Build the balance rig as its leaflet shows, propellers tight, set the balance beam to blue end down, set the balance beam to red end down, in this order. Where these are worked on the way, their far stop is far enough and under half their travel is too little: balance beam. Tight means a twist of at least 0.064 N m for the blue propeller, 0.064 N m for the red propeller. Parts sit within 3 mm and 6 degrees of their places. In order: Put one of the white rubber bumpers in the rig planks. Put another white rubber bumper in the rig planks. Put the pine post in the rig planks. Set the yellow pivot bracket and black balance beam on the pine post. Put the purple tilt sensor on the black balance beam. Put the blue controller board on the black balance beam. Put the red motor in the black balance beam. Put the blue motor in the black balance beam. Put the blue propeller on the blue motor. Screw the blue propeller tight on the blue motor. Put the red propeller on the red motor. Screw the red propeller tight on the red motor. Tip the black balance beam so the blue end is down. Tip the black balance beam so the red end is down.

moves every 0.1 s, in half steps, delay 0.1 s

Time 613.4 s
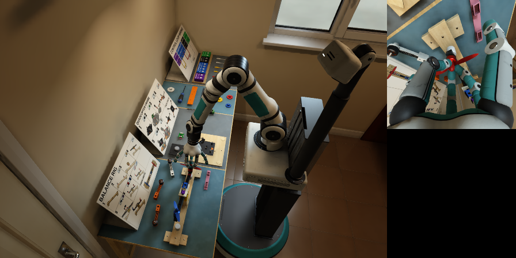C549 R500815457494594467495467406009t500488646i589471645m508510646r493511646l411471645e544663470

R498506501496560479500
R500506500497566477500
R500506500497568477500
R500506500495568478500m492490493r503487493
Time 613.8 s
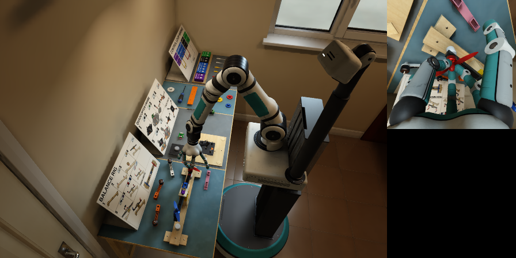C549 R500815457494594467452468418009t500488646i589471645m509509646r494511646l411471645e544663470

R500508500495568478500
R500506500494568476500
R500506500497568477500
R500506500496560479500
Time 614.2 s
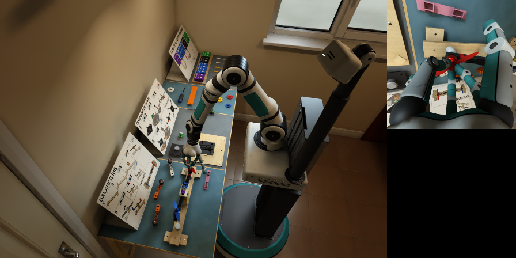C549 R500815457494594467414478454009t500488646i589471645m509509646r493511646l411471645e544663470

R502506499496548484500
R500506500498536487500
R500504500500526491500
R500504500500514496500
